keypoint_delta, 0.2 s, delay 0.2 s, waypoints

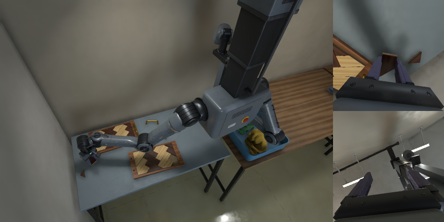R 480 871 1075, -20 -98 8, -83 12 -54, 94. L -444 1252 662, 0 100 0, -59 0 -81, 38. Camera 1305, 3 75 66, 100 -4 0

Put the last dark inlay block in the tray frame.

R500497500 L499500500502501504497501495
